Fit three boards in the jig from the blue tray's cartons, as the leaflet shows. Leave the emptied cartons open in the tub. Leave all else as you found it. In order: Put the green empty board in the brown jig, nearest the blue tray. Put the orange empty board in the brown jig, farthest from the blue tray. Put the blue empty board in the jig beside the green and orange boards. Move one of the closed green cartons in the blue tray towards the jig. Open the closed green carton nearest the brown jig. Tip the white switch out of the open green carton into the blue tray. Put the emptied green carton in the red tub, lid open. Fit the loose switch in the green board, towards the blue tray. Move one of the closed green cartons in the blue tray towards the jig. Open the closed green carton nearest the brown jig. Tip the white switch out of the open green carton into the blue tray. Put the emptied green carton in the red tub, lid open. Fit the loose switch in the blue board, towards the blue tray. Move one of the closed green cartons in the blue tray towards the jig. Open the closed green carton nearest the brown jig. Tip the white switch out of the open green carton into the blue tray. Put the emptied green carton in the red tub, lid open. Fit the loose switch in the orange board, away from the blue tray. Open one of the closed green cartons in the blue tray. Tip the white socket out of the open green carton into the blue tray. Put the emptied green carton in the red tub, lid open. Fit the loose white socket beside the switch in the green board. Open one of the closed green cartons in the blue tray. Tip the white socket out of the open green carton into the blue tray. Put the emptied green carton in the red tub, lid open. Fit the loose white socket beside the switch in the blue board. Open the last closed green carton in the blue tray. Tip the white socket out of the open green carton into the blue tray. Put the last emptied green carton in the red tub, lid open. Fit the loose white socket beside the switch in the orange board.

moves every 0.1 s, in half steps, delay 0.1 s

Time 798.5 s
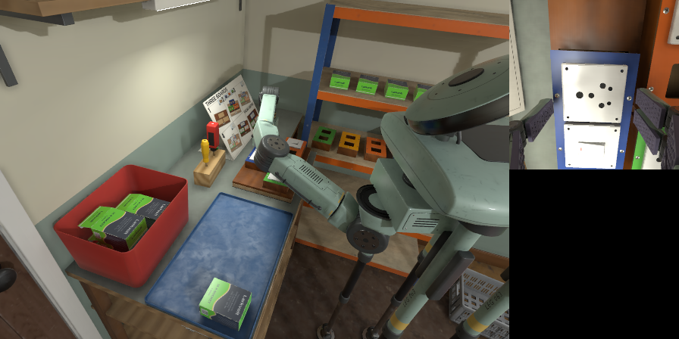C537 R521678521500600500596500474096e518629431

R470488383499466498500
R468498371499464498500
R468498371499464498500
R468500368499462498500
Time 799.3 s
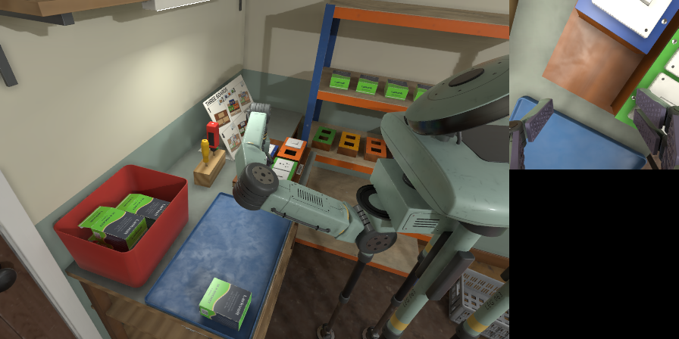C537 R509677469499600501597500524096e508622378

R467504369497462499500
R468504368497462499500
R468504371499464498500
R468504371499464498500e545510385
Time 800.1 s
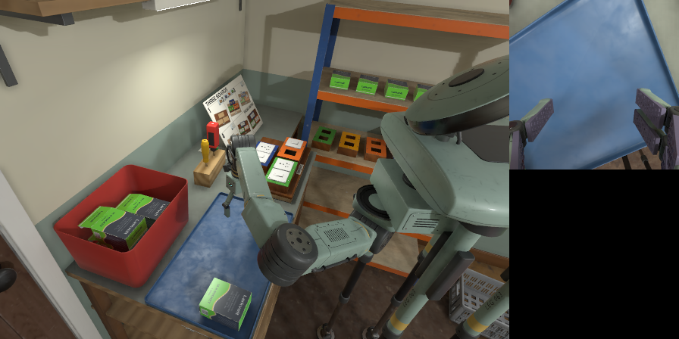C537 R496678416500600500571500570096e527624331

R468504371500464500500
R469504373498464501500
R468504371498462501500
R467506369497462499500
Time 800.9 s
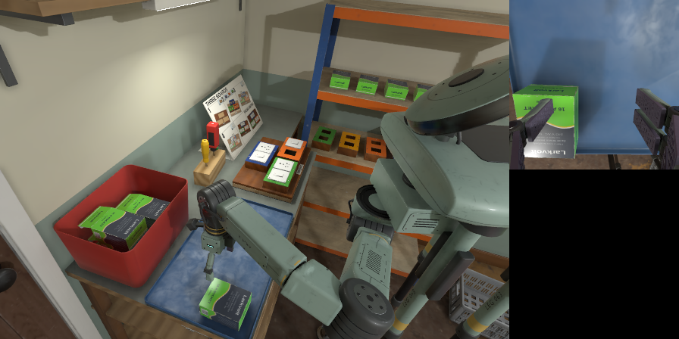C537 R484680363500600501526500596096e555629307

R476514410497476499500
R487508452498488501500
hold
hold
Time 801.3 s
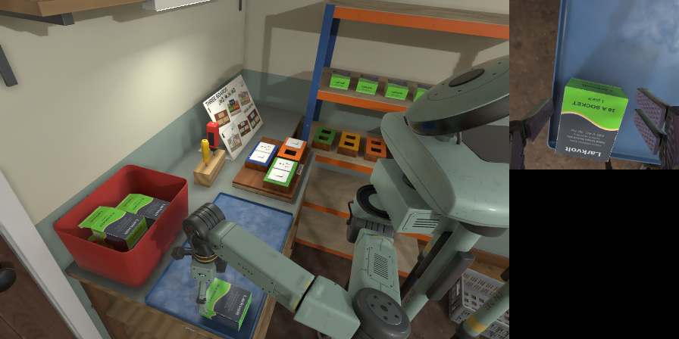C537 R481682351500600500516500599096e559630305

R501500502
R500506500
R501518502
R499534503
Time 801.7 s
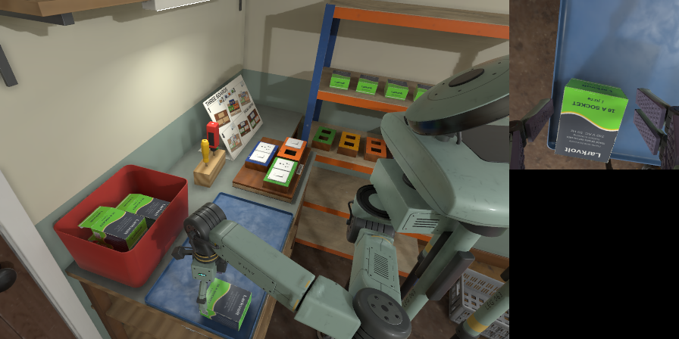C537 R481683351500600500516500599095e559630305

R501548502
R501552502
R500546500
R500532500
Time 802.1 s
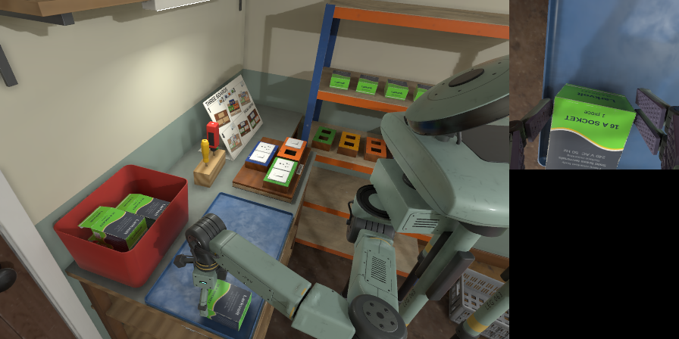C537 R481693351500600500516500599096e558635304

R500516500500500500500
hold
hold
R500500500500500500481
hold
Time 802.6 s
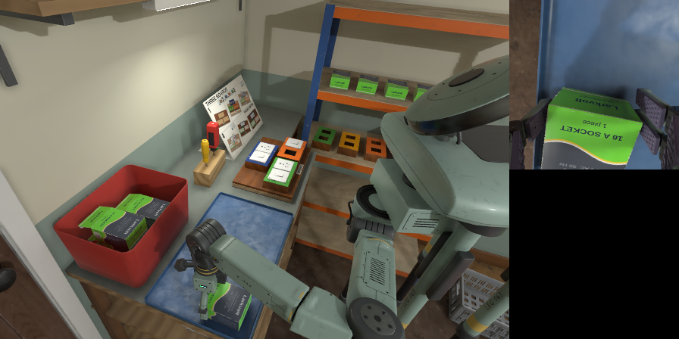C537 R481695351500600500516500599096e558636304

hold
hold
hold
hold
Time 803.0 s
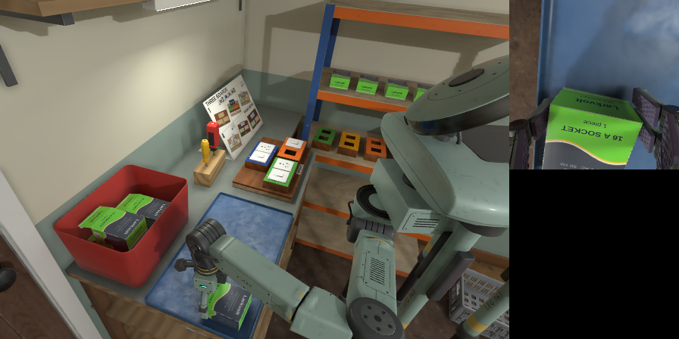C537 R481695351500600500516500599088e558636304

hold
hold
hold
R498504501503500510500
R497504502508500523500
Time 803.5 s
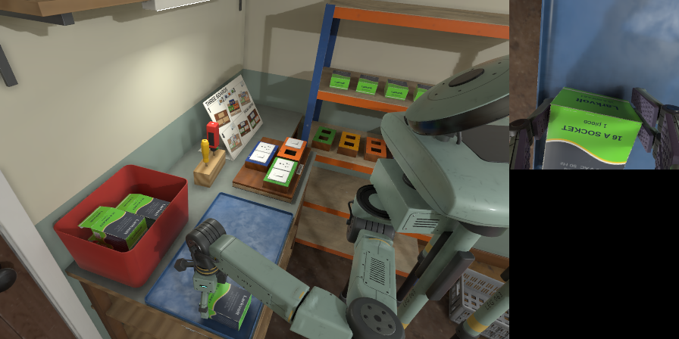C537 R481695351498600500516500599087e559636303

R493504504514500533500e559538471
R490506503517500538500e567552468
R489508504520500539500
R487506505520500544500
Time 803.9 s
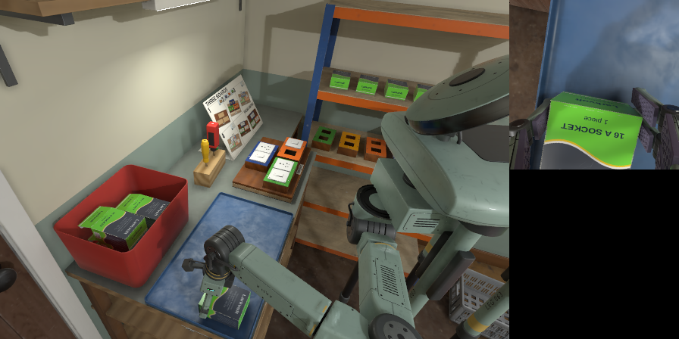C537 R480695352475596508516496599087e571643298

R487504505521500545500
R487504505521502545500
R490502506521502545500
R491502505520502544500
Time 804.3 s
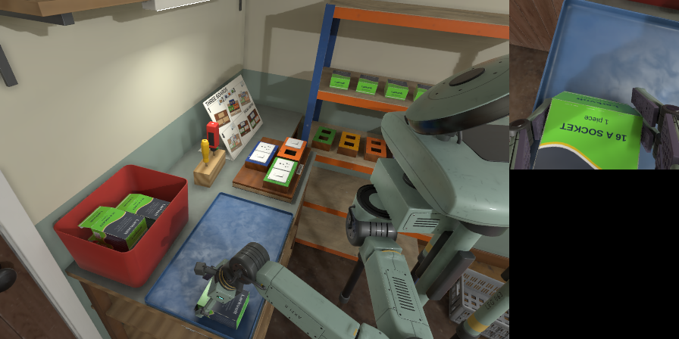C537 R477695352448583519519490598087e586657295

R491502505519500542500
R491502505519498537500
R493504504515500526500
R498506504509500511500
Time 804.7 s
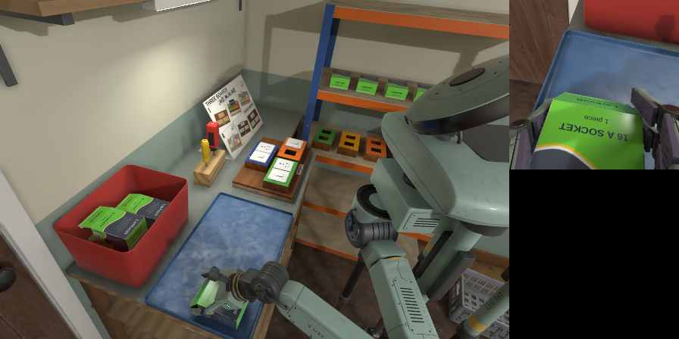C537 R476694353430566526522486596086e598672296

R499506503
hold
R500500500500500500500
hold
hold
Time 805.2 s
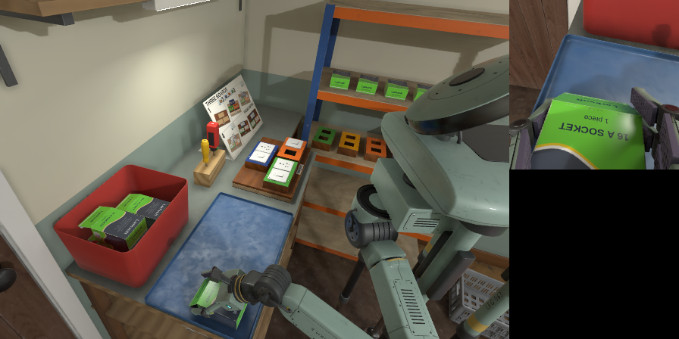C537 R476694353429566526523486596085e598672297

hold
R500502500500500500514
R500502500500500500513
hold
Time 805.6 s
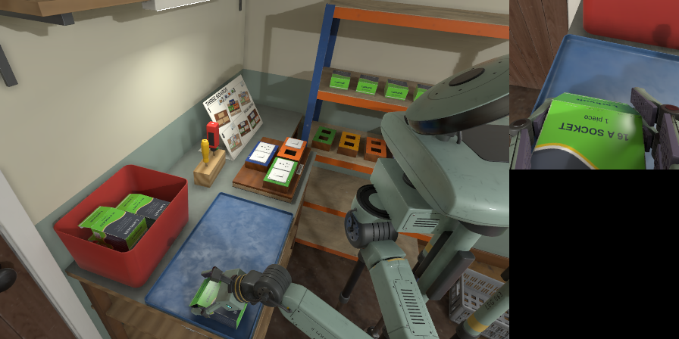C537 R476694353429565526523486596088e599672297

hold
hold
hold
hold
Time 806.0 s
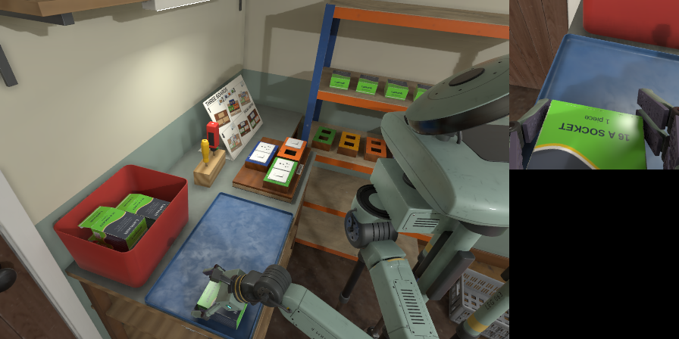C537 R476694353429565526522486596098e599672297

R500498500492510502500
R503500501476524502500
R511504499468526488500
R519504494469518467500
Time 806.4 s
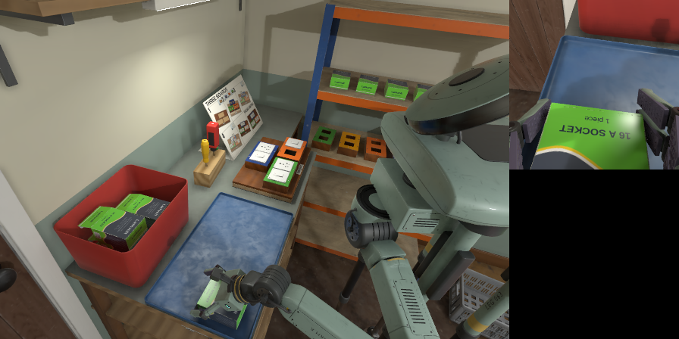C537 R477694353431568526532496595098e597667296

R525502491474508450500
R528498489476502442500
R529498490476500442500
R529496490478500441500
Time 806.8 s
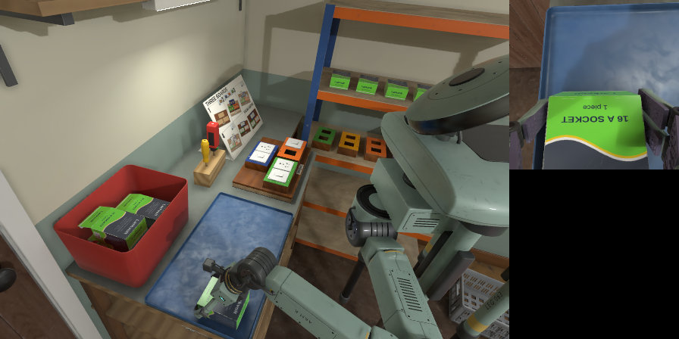C537 R482695351460590515537501593098e581645296

R523498492483498454500
R511498496
hold
hold
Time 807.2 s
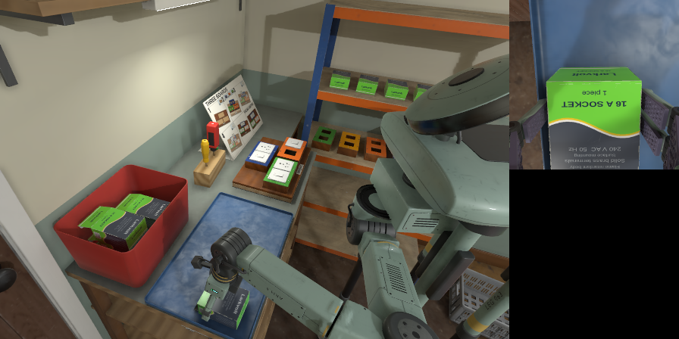C537 R485694350484598506537500593098e573637299

hold
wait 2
R498502501
hold
hold
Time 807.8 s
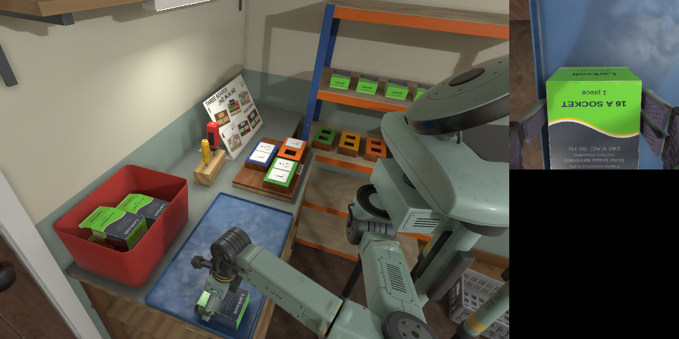C537 R485694350484598506537500593098e572637299

hold
R502500499500500500478
hold
R500500500
hold
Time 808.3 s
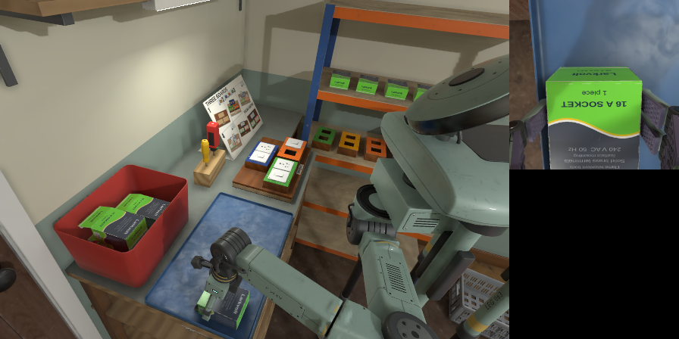C537 R485695350484598506537500593088e572637299

hold
hold
hold
hold
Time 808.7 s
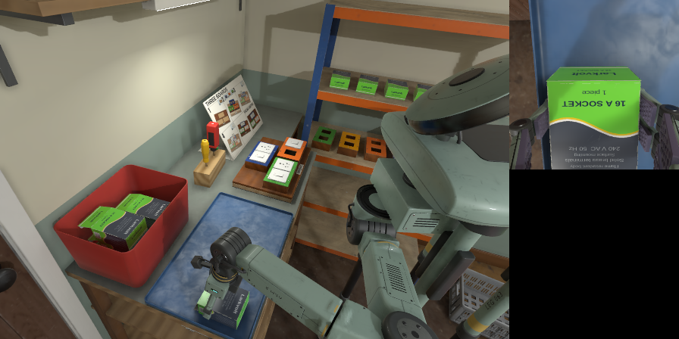C537 R485694350484598506537500593084e572637299

R502498499497500495500
R508480498490500474500
R511464496483500454500
R512460498478502446500
R512470498477502444500
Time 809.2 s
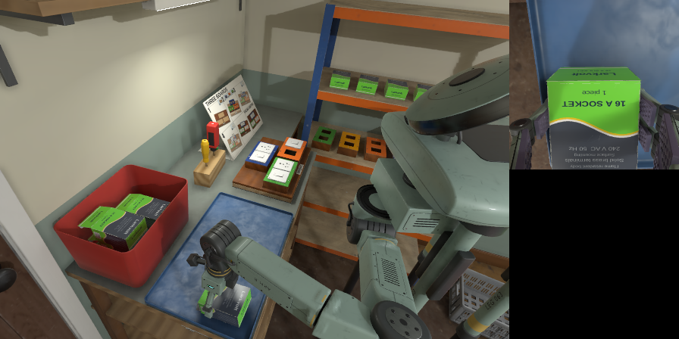C537 R487690349504600499537499593084e560629305

R503480501477500444500
R490488503478500446500
R483494507477500448500
R483496507480500454500e410482584
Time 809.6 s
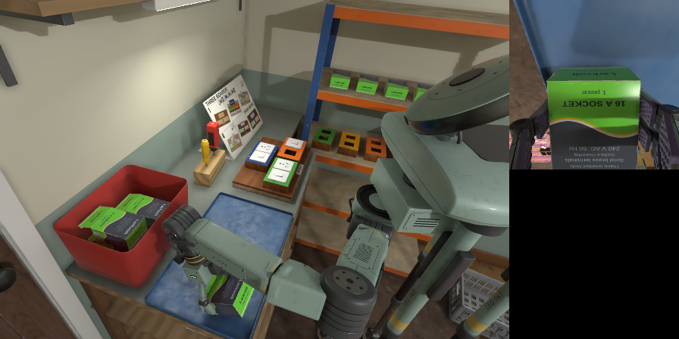C537 R487686350542590485537498593084e539626318

R490496506488500470500e444474564
hold
hold
hold
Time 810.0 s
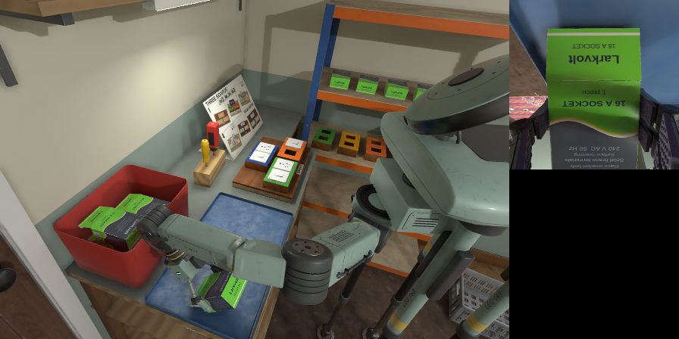C537 R485686351557580479537499593084e532623326

hold
hold
hold
R511486496
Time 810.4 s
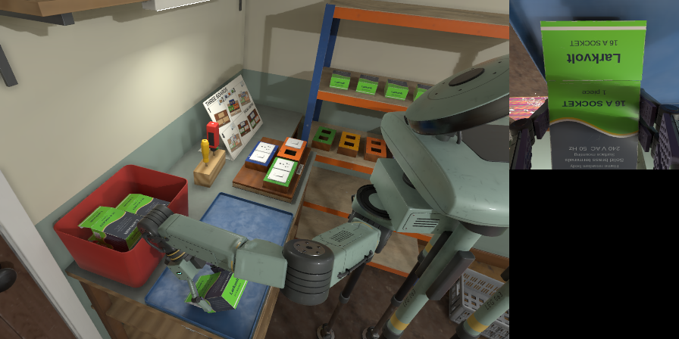C537 R485686350556580479537499593084e532623326

R523474492
R530466488e529466490
R530464488e529462495
R523456492500500500500e529458502
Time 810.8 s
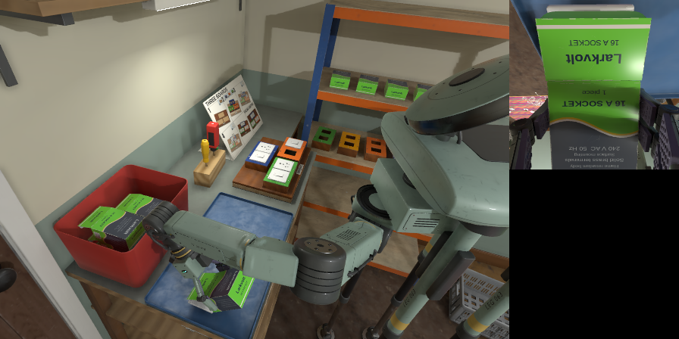C537 R490680348556580479537499593084e537617325

R514444497499500503500e527454507
R496432509501502513500e526452513
R477426525502502524500e521460513
R451428544505502534500e509476511
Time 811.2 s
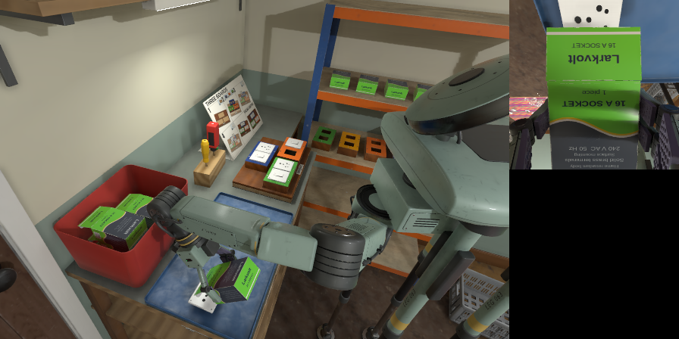C537 R490667350548585479538502593084e543608327

R434428561507500540500e496488514
R420426573508500542500e481494523
R417426577508500539500e471494533
R416428578509500536500e464496541
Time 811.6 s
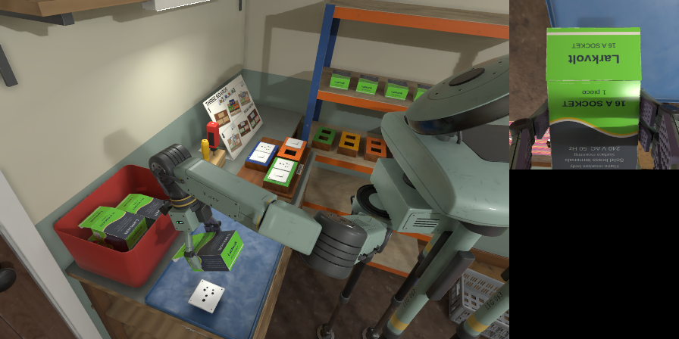C537 R475651364523596483537507593084e539606331

R413432582508500534500e459498549
R408444585509500532500e450506554
R404458590511500531500e441518557
R400478592511498531500e442522561
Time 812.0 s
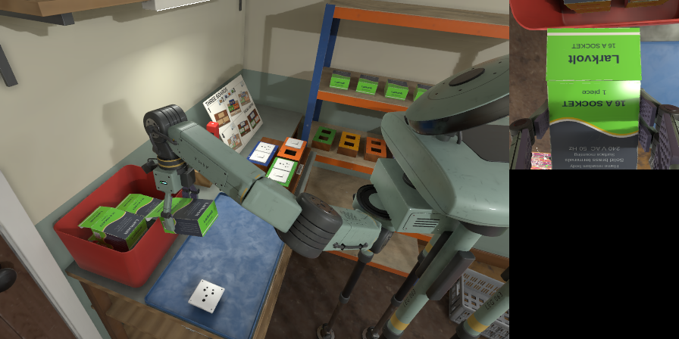C537 R456639381501599490534509593084e529607342

R398492595511498531500
R398500595510500526500
R399506597511500524500
R405524591511498519500
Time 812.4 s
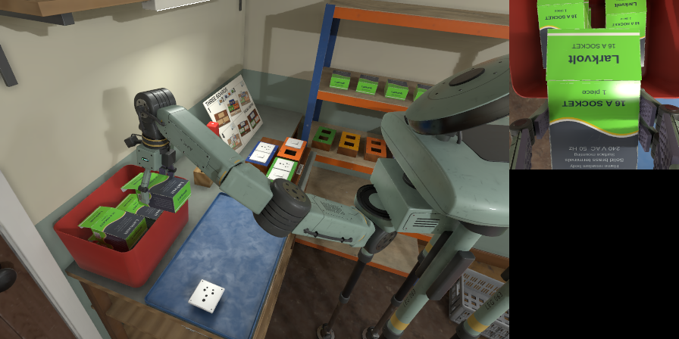C537 R436638400484599498532507594084e518611359

R413544582510498513500
R424570569507500505500
R440590555506500499500
R457600541504500495500
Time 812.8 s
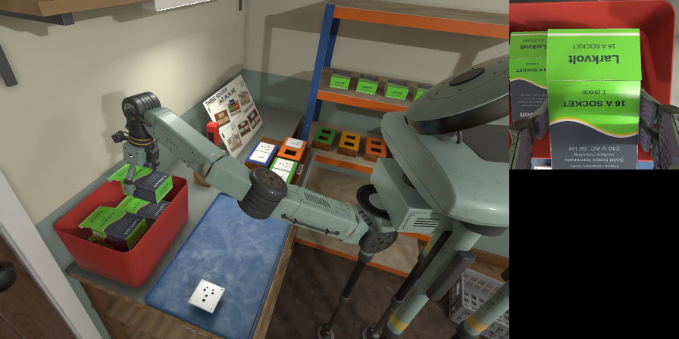C537 R420650414481598503531503595084e509620376

R471598526503500494500
R486584512
R497566502
R500536500
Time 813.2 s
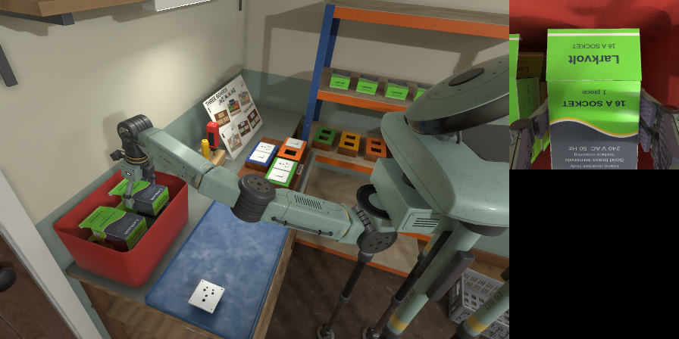C537 R417667418483599504531501595084e506628377

hold
R500502500
hold
R500502500500500500514
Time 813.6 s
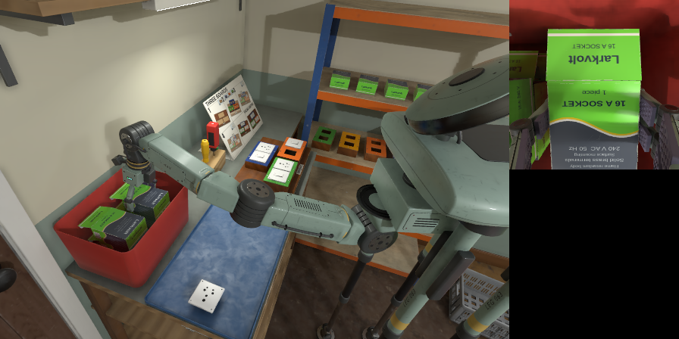C537 R417669418483598505531501595084e506629376

R500502500500500500509
hold
hold
hold
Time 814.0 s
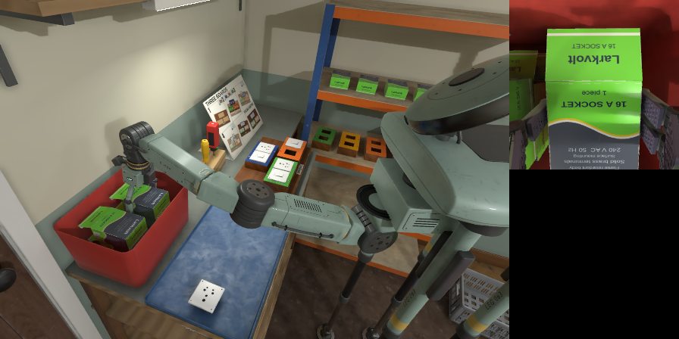C537 R417669418483598505531500595094e506629376

hold
R500492500
R500456500
R502418496
R515404487499500498500
